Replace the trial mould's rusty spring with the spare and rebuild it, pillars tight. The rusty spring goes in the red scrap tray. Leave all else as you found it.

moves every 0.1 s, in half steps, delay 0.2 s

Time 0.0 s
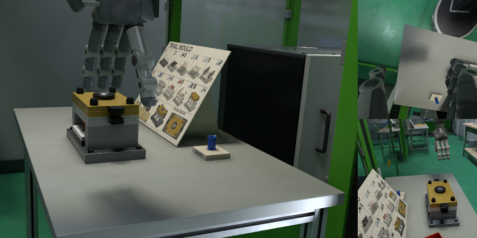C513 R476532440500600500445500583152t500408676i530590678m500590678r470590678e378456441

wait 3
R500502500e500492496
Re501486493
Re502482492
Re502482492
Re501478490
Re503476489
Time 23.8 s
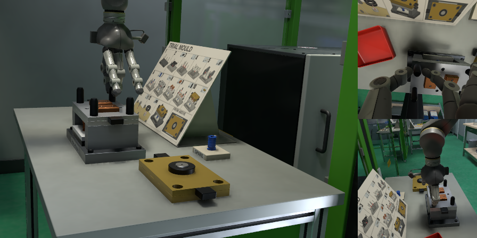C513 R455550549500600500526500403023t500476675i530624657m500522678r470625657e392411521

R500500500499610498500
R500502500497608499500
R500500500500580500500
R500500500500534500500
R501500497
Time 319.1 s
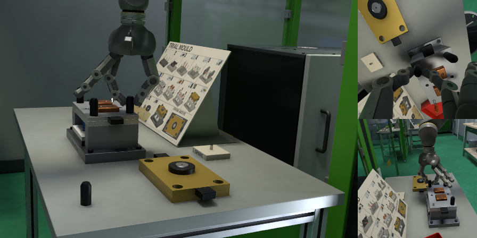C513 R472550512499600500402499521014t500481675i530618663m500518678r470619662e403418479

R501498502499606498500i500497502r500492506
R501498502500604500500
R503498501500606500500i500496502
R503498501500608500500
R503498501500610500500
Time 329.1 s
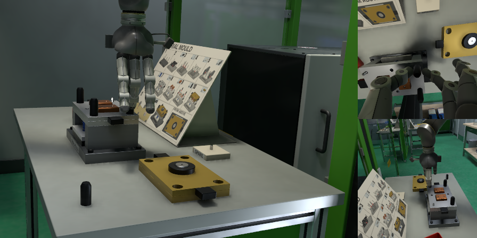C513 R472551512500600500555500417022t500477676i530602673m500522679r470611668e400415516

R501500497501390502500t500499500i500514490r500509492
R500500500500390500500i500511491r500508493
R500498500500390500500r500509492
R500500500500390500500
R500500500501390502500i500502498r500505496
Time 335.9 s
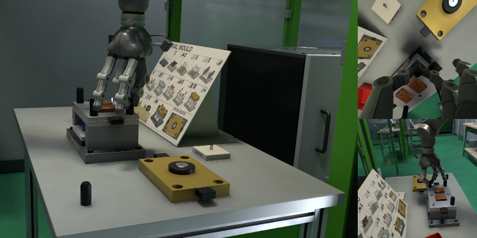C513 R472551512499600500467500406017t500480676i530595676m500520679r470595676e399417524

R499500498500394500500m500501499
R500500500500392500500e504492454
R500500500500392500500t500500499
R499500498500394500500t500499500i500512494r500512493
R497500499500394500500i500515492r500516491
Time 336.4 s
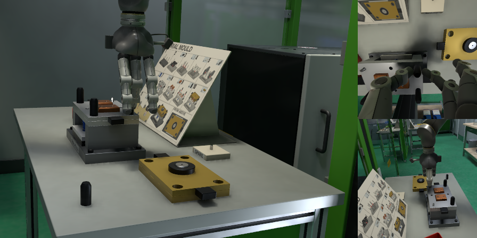C513 R472551512500600500552500415021t500477676i530595676m500522678r470595676e400414513

R500500500500394500500i500514493
R500500500501394502500i500507496
R500500500501402502500
R500500500500440500500
R500500500500480500500
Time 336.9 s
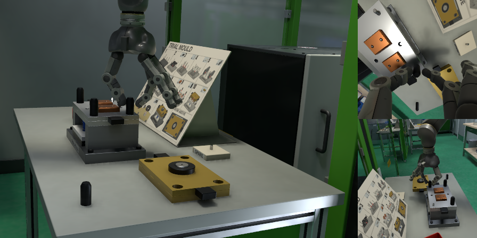C513 R472551512500600500600500509022t500476676i530611668m500522678r470610668e401414503

hold
hold
hold
hold
hold
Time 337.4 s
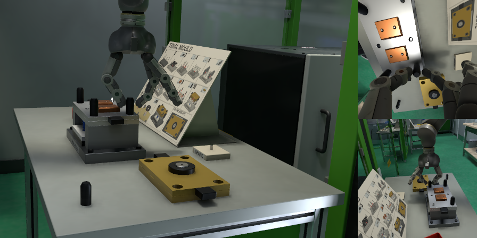C513 R472551512500600500598500517022t500476676i530611668m500522678r470610668e401414502

hold
Rt500505500i500514489m500496500r500514489
hold
R500498500500502500500t500499500m500496500
R502498499500504500500t500498500m500496500
R502500499500516500500t500507498i500500501m500492497r500501500
R500500500500534500500t500520492i500494505m500476489r500496504
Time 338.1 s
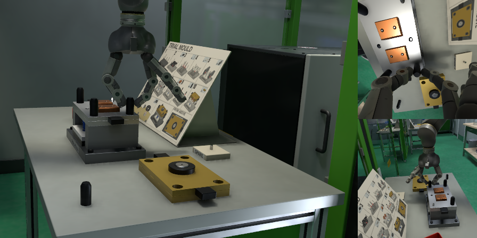C513 R472551512500600500599500516019t500476676i530624657m500518678r470624657e401414503

R498500501500566500500t500531486i500493506m500462478r500493506
R500500500500596500500t500532484i500490508m500458475r500493506
R501498502500608500500i500494505m500458474r500492506
R501498502500610500500i500496503r500492506
R501498502500610500500i500497502r500492506
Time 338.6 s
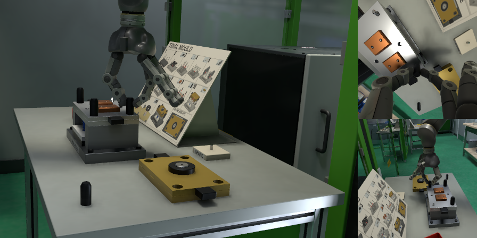C513 R472551512500600500591500457013t500480675i530613667m500516677r470618663e400414509

R501498502500604500500r500492505
R503498501500582500500r500492505
R503498501500554500500i500498501r500493504e499502514
R503498501500528500500r500493504
Ri500497501
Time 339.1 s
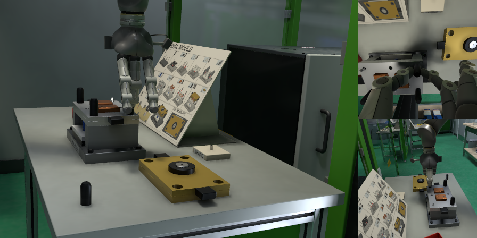C513 R472551512500600500519500402013t500480675i530608670m500516677r470605672e400415517

Ri500496502r500496502
Ri500495503r500497501
Rt500523489m500467482
Rt500508497i500501500m500488495r500501500
Rt500499500i500503498m500501500r500502499
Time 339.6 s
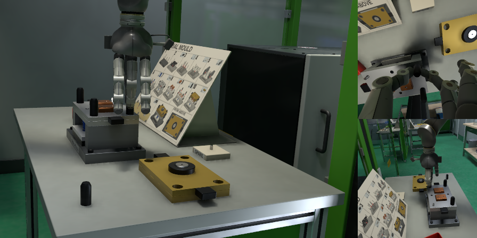C513 R472551512500600500515500401013t500480675i530603673m500516677r470598675e400415518

Rt500498500m500502500
R500498500500500500500t500497500m500502500
Rt500497500m500502500r500501500
R500496500
R500484500i500504498r500505498
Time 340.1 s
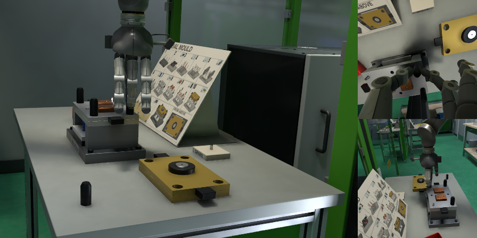C513 R472551512500600500515500401020t500477676i530605672m500520677r470600674e399415518

R499466498i500511492m500502500r500513491
R497452483500496500500t500499500i500513490r500513492
R494452460500490500500i500512491m500502500r500512491
R489474426500474500500i500510492r500512490
R485502399498456501500i500506495r500510492
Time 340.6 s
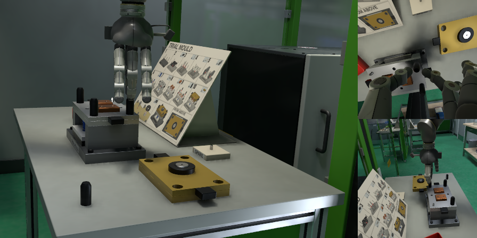C513 R471542508501600500519500402024t500475676i530618662m500522678r470614666e395410515

R484522390499440503500
R485532391501426502500i500502498r500503497
R486536396500418500500
R485536399500418500500r500501499
R484534401500416500500r500503497
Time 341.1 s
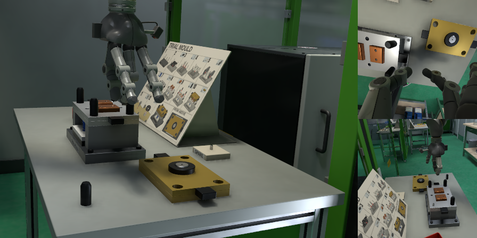C513 R467547479500600500572500430025t500475676i530624657m500523678r470621660e397411498

R485536399500412500500r500503497
R485536394500414500500r500504496
R484538390499416498500r500503497
R486538396499426498500r500503497
R485542412500442500500
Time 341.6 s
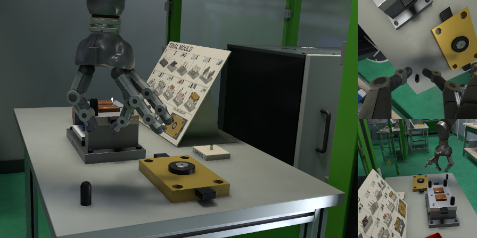C513 R464556453500600500600500497025t500475676i530624657m500523678r470620661e400416475

R491540439500462500500r500503497
R495532466499480498500r500503497
R498520488499492498500r500506494
R499508498
R500502500r500507494
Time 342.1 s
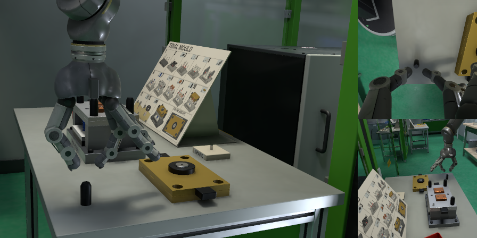C513 R461567435500600500593500538025t500475676i530624657m500523678r470618663e402423463

hold
Rr500503497
Rr500503497
Rr500503497
hold
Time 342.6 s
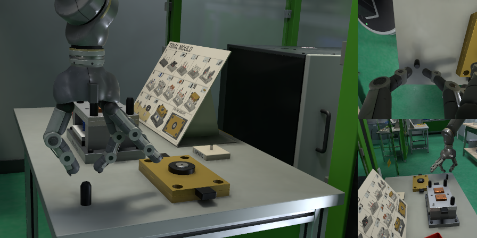C513 R461567435500600500593500538025t500475676i530624657m500523678r470621660e402423463

hold
R500514500r500505496
R498530501
R500538500500498500500r500502498
R500534500
R500528500
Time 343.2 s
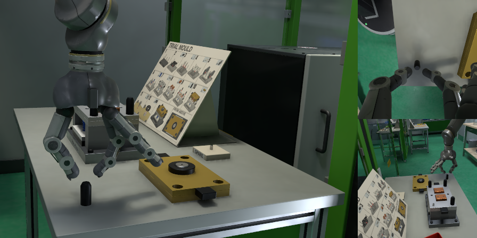C513 R461572435500600500593500538025t500475676i530624657m500523678r470625657e404427461

R500522500
R500512500
R500504500
hold
hold
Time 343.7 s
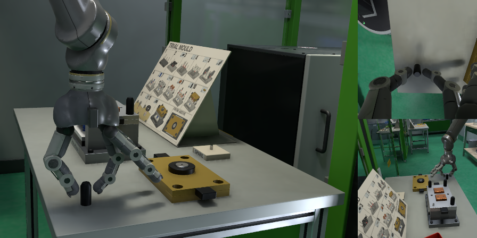C513 R461578435500600500592500538025t500475676i530624657m500523678r470625657e407430460

hold
Rt500505500m500496500
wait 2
Rt500502500m500496500
Rm500499500
R501498502t500507497i500497503m500489496r500496503
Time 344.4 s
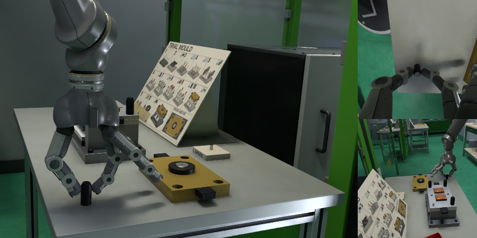C513 R461578435500600500592500538018t500479676i530624657m500520678r470625657e407430460

R501484502t500515494i500494505m500480491r500493506
R499466503t500519492i500493506m500473487r500493506
R499440510500498500500i500492506m500474488r500492506
R497420524500494500500i500492506r500492506
R498412554500484500500i500492506r500492506
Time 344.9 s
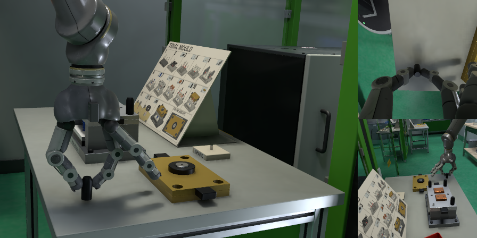C513 R461570436500600500592500539014t500481675i530617663m500518677r470617663e403425463

R496416580501470502500i500492505r500492505
R495428599499452503500i500492505r500492505e456452540
R494440609499436503500i500492505r500492505e459460537
R494452613501422502500i500492505r500492505e465466536
R494460618501410502500i500492504
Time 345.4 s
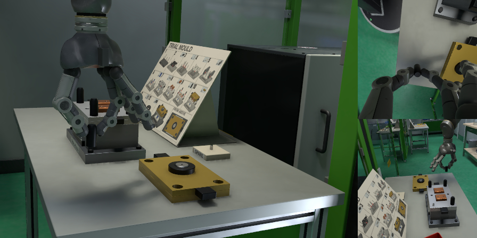C513 R460550455501600499577500564014t500481675i530606670m500518677r470606671e391410474

R494466620501404502500
R495470622501402502500i500495502m500473488r500499500
R495472622501400502500
R495474622501400502500
R495476622503402501500i500498501r500497501
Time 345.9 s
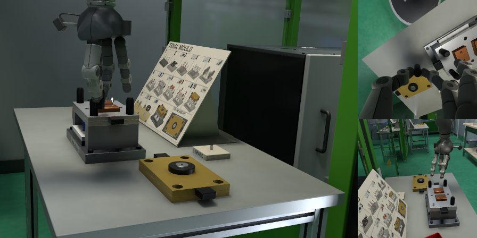C513 R458540488500600499498501600013t500481675i530597675m500517677r470599675e385404482

R494476620502404499500
R495476622502410499500
R495480622501420502500r500498501
R495492622501436502500
R495508619500450500500
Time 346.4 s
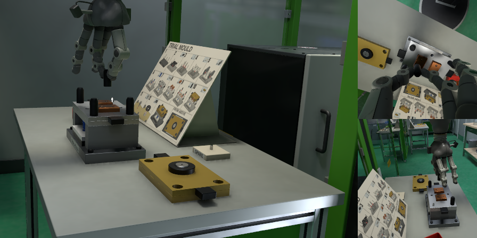C513 R456533525500600500415500553013t500481675i530595676m500517677r470596676e387404489

R495534601502468499500
R495554574502484499500
R498554538502492499500e544530512
R500542512
R500522500
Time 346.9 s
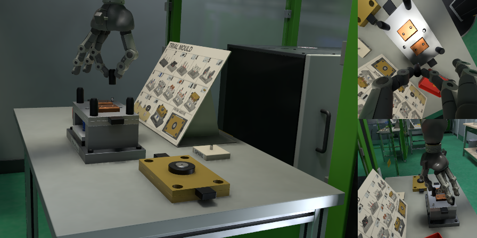C513 R455543549500600499404500527013t500481675i530595676m500517677r470595676e399412496

hold
hold
hold
hold
R500510500
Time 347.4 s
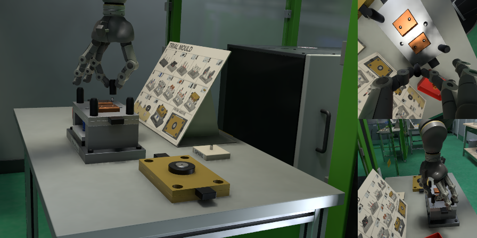C513 R455546549500600500404500527013t500481675i530595676m500517677r470595676e401413496

R499520498
R499522498
R500518500500502500500
R500510500500516500500
R501502502500536500500
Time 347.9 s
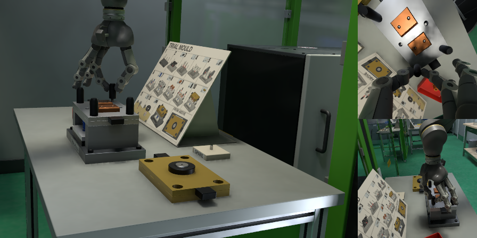C513 R455550549500600500404500528013t500481675i530595676m500517677r470595676e403415497

R501504502500566500500
R501502502500594500500
R501502502500604500500
R501502502500608500500
R500502500500610500500
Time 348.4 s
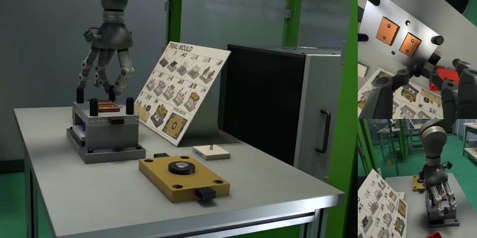C513 R455550549500600500443500582013t500481675i530595676m500517677r470595676e400413502

R501502502499612498500
R501502502499612498500
R501502502500612500500
R502502499500612500500
R502502499500614500500
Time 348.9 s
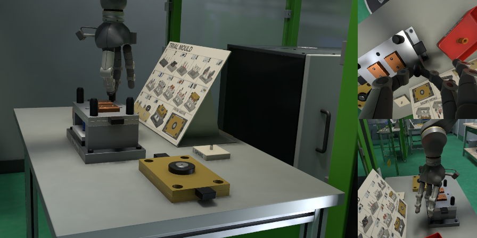C513 R455550549500600500544500590013t500481675i530595676m500517677r470595676e396411511

R500502500500614500500
R502502499500612500500
R500502500500612500500
R500502500500614500500
R500502500501614502500
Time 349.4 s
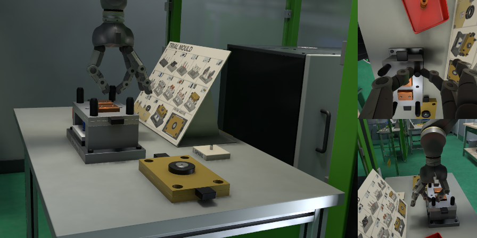C513 R455550549500600500599500514013t500481675i530595676m500517677r470595676e392410520

R500502500501612502500e492504527
R500502500498612501500
R500502500498614501500
R500502500500614500500
R500502500500612500500
